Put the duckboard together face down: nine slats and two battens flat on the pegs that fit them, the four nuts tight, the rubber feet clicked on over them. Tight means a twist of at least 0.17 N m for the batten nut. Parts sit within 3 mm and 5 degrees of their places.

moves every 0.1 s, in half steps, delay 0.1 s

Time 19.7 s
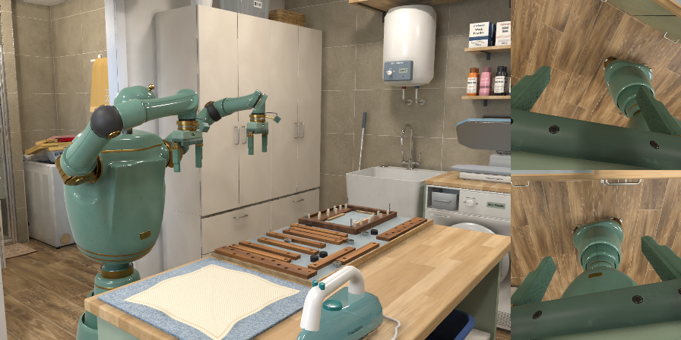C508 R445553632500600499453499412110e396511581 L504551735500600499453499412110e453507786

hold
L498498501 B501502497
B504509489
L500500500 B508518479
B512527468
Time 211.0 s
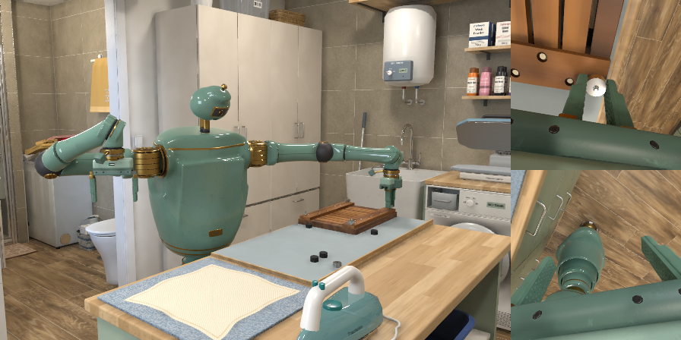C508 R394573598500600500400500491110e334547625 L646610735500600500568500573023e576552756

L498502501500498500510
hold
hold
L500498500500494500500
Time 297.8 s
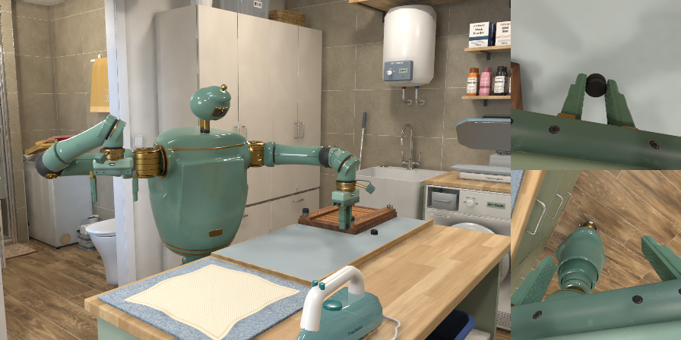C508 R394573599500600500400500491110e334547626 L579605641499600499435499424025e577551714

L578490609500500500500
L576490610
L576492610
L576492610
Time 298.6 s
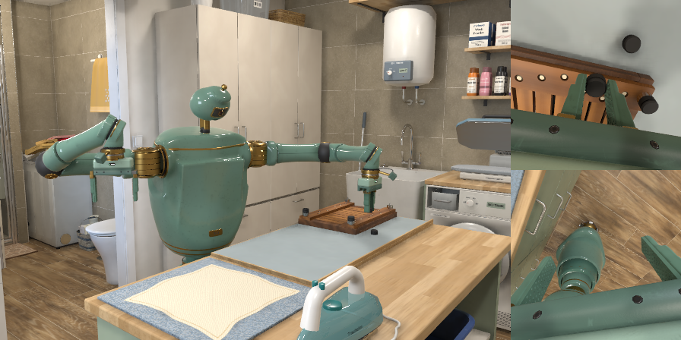C508 R394573599500600500400500491110e334547626 L612602687499600499435498424025e577551751

L575496608
L575498608
L577498607
L575500606
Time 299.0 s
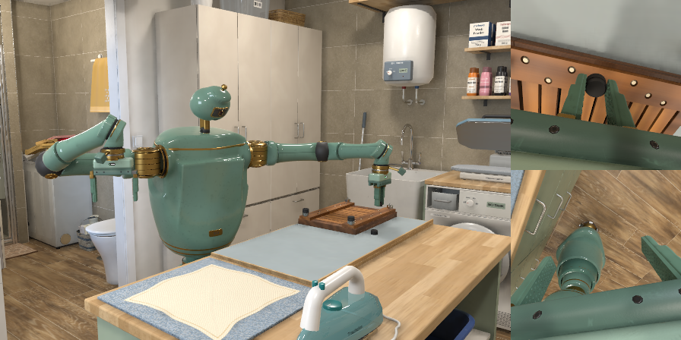C508 R394573599500600500400500491110e334547626 L626601707499600499435498424025e575551760

L568504598
L558506582
L542510558
L526512534
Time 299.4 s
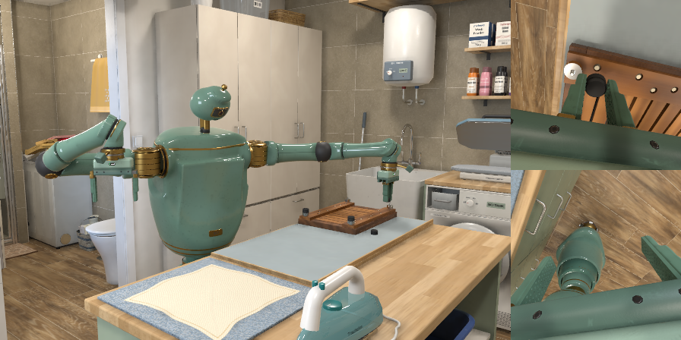C508 R394573600500600500400500491110e334547626 L642602731499600498435498424025e575552758

L513508515
hold
hold
hold
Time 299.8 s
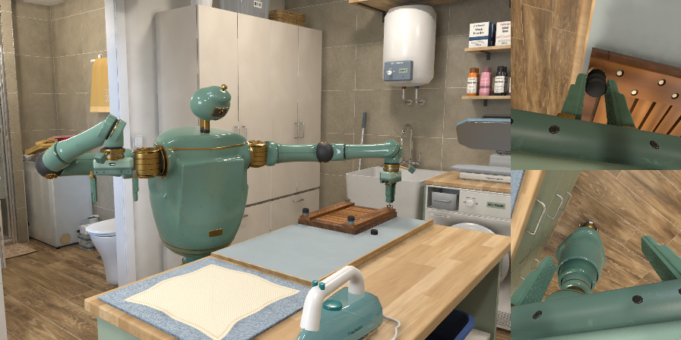C508 R394573599500600500400500491110e334547626 L646604735500600499435499424025e576552756

hold
hold
L500508500
L500516500
L498518501
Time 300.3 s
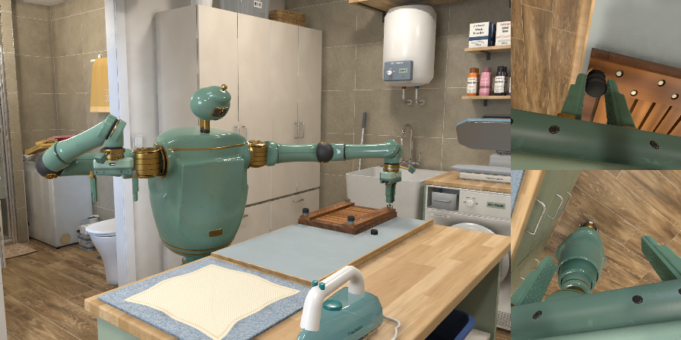C508 R394573599500600500400500491110e334547626 L646604735500600499435499424025e576552756

L498516501
L501510502
L500508500
hold
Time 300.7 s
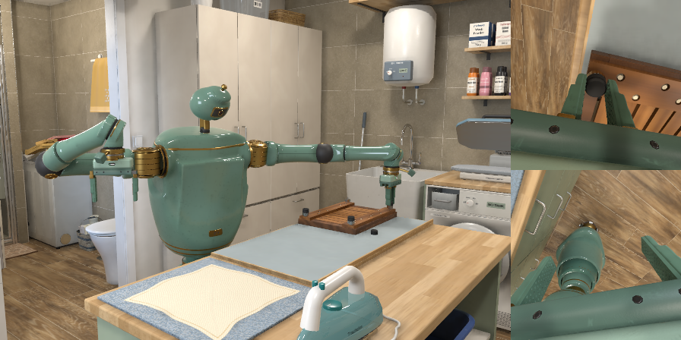C508 R393573599500600500400500491110e334547626 L645607735500600499435500424025e576553756

L500506500
L501502502
L501498502
hold
hold
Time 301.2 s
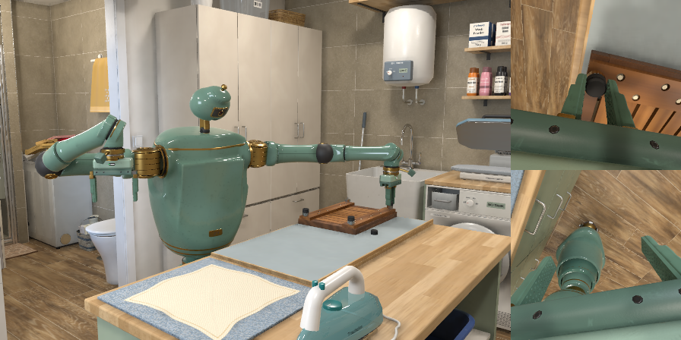C508 R393573599500600500400500491110e334547626 L645607735500600499435500424025e576553756

L500498500500500500515
L500498500500500500511
hold
L498498501
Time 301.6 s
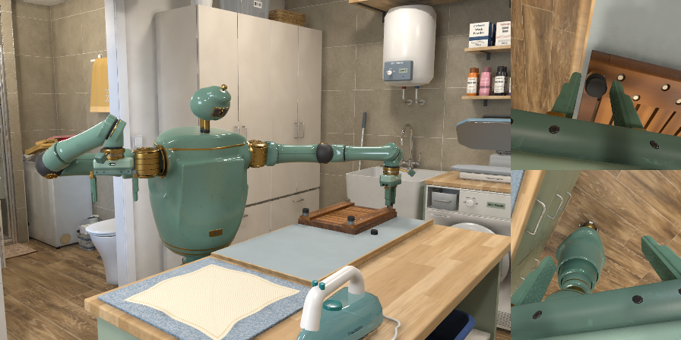C508 R394573599500600500400500491110e334547626 L646607735500600500435500424036e576553756

L498494501
L497478497e501484502
L493462485e502482499
L474464452
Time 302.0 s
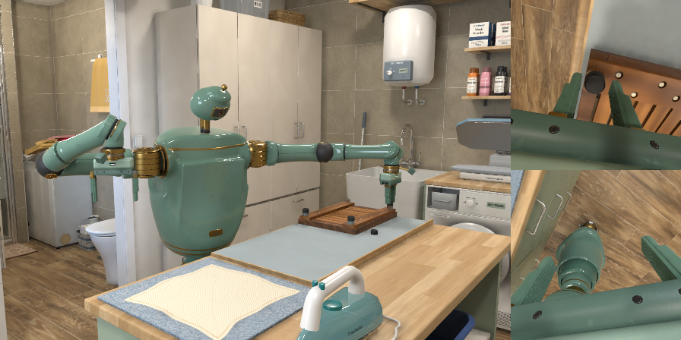C508 R394573599500600500400499491110e334547626 L645604735500600499435500424036e576552757

L456478416
L445490396
L443500390
L443508390
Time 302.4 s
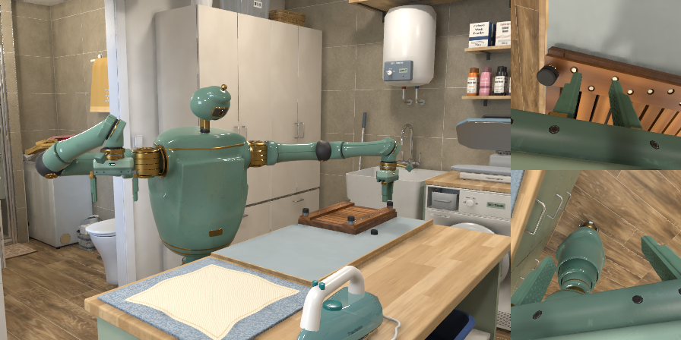C508 R394573599500600500400499491110e334547626 L636600717501600500435500424036e576551758

L442512388499500503500
L441516391
L441520391
L444524392e509502444
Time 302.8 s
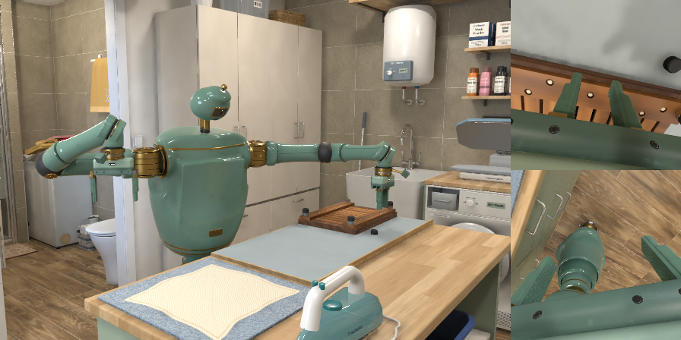C508 R394573599500600500400499491110e334547626 L626602696500600500435500424036e577552751

L445526396
L452528411
L461530426
L474530452
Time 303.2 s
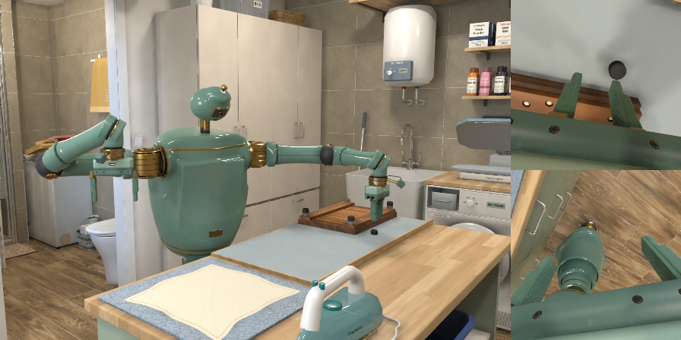C508 R394573599500600500400500491110e334547626 L614609673499600500435500424036e579553738

L485526473
L494514489
hold
hold
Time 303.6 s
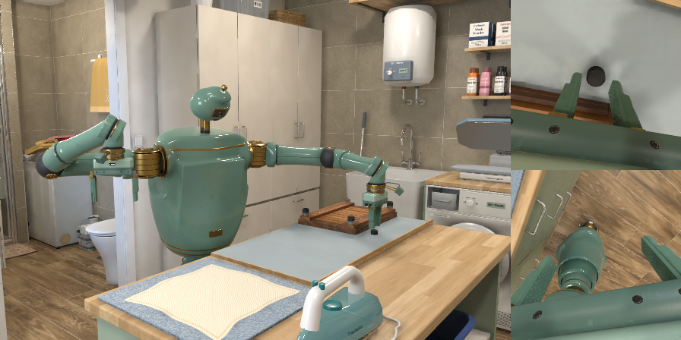C508 R394573599500600500400500491110e334547626 L611613667499600499435499424036e579555733

hold
L501512502
L499522503
L498526501
L500524500
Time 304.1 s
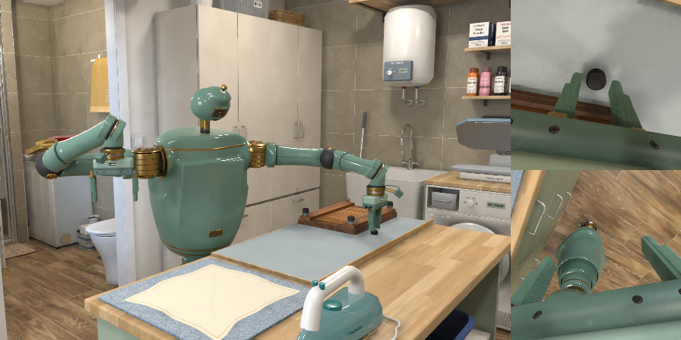C508 R394573599500600500400500491110e334547626 L611616668499600499435499424036e579556733

L500516500
L501506502
hold
hold
L500500500500500500464
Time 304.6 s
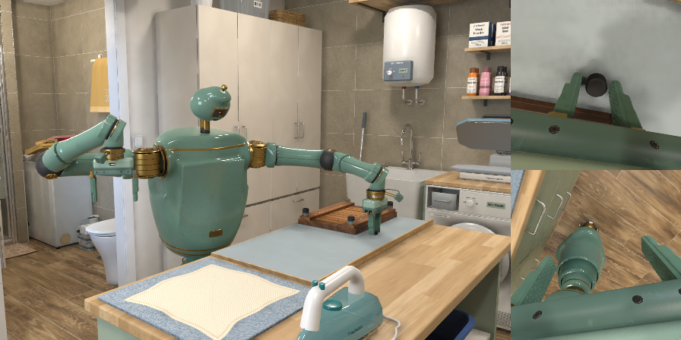C508 R394573599500600500400500491110e334547626 L611619668499600499435499424036e579557733

hold
hold
hold
L498496501
L498484501
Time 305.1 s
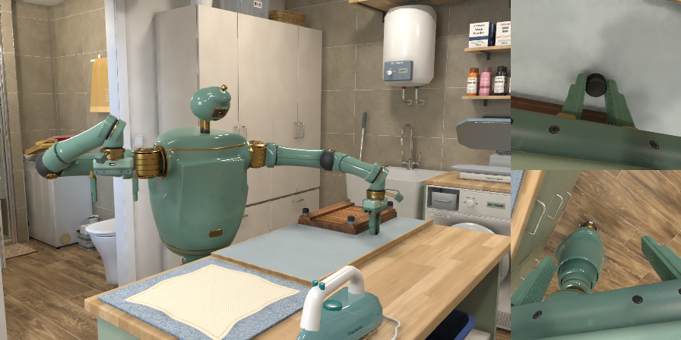C508 R394573599500600500400500491110e334547626 L611619667499600499435499424025e579557733

L500472500
L501464502
L498466501
L498478501
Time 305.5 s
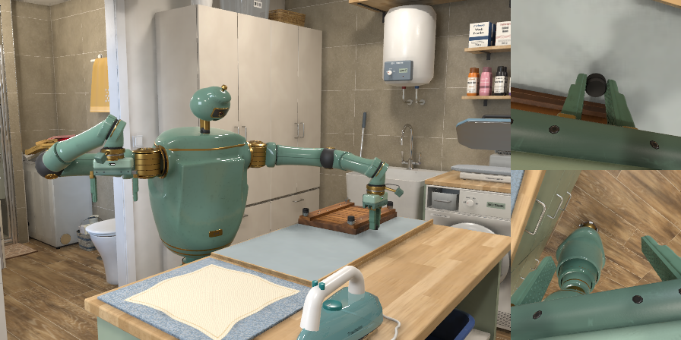C508 R394573599500600500400500491110e334547626 L611613668499600499435499424025e579556733

L500492500
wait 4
L498498501
hold
hold
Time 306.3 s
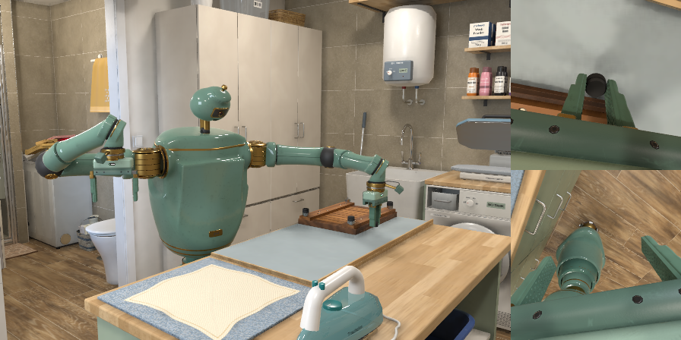C508 R394573599500600500400500491110e334547626 L611611667499600499435499424025e579555733

hold
L499488521
L498476547
L498470583
L496472611
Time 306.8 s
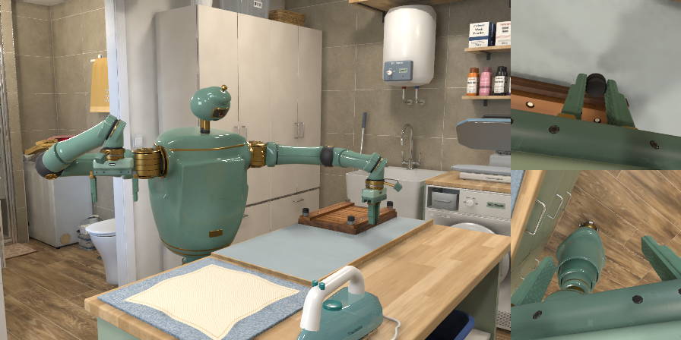C508 R394573599500600500400500491110e334547626 L611609672500600499435499424025e579554738

L495476626
L495478632
L495482632
L495486632
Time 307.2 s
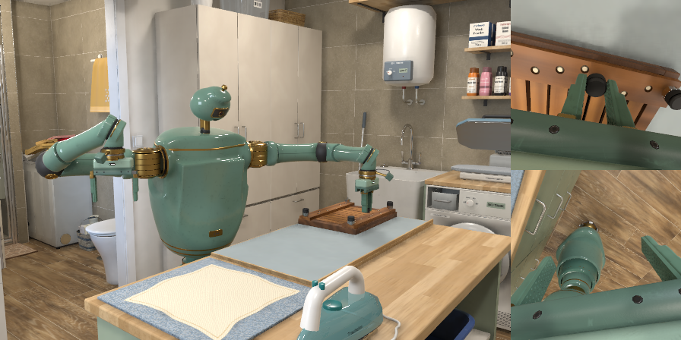C508 R394573599500600500400500491110e334547626 L610604697500600499435499424025e574552761

L495488634
L495490634
L495492632
L495492632e436502574
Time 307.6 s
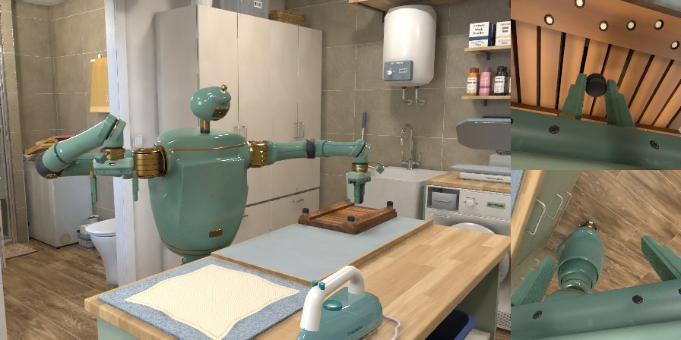C508 R394573599500600500400500491110e334547626 L608601724500600499435499424025e563550781

L497494633e435508565
L496500630e435508557
L495506620502500499500e442506546
L497508600e452510535
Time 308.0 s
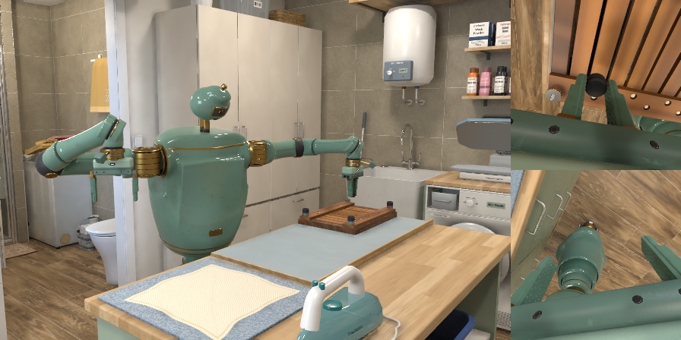C508 R394573600500600500400500491110e334547626 L607600752500600499435499424025e549551795

L498512570
L497516543
L500510519
hold
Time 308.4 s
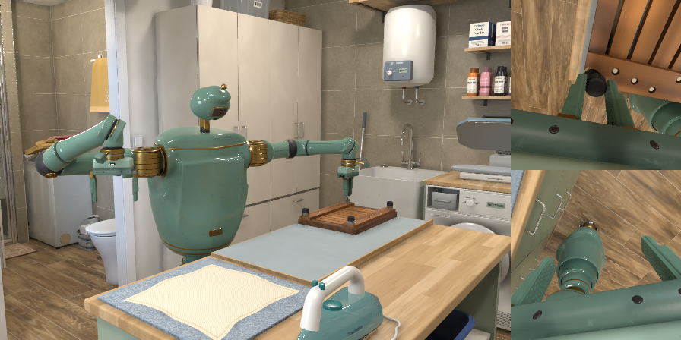C508 R394573600500600500400500491110e334547626 L607602768500600500435500424025e542552800

hold
hold
L500508500
L500516500
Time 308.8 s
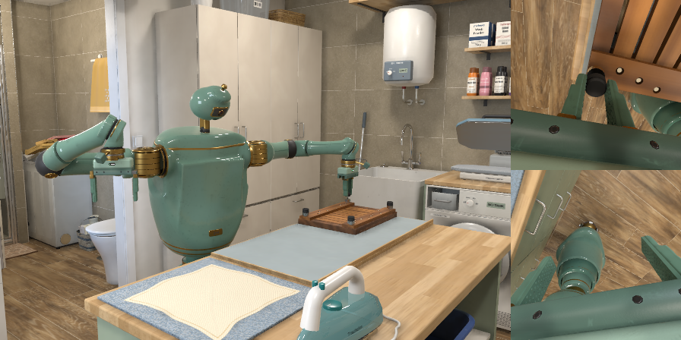C508 R394573599500600500400500491110e334547626 L607603769501600500435500424025e541553801

L500518500
L500516500
L500512500
hold
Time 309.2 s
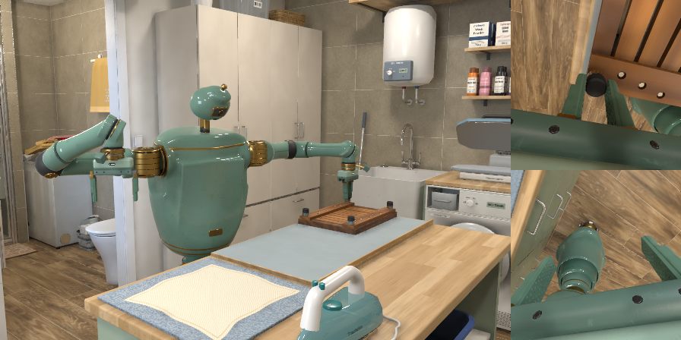C508 R394573599500600500400500491110e334547626 L607606769501600500435500424025e541553801

hold
hold
L500500500
L500496500
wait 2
L500496500500500500515
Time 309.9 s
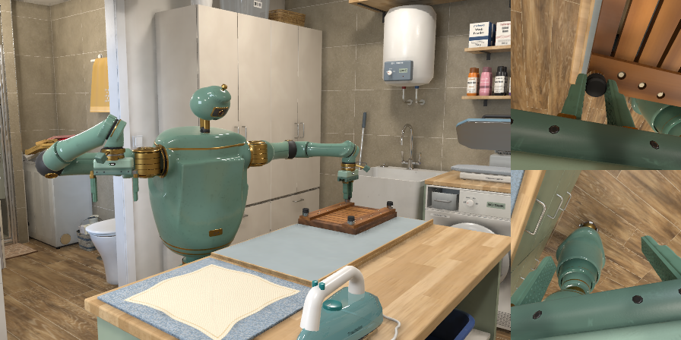C508 R394573600500600500400499491110e334547626 L607606769500600500435500424025e541553801

L500496500500500500509
hold
hold
L498496501
L498482501
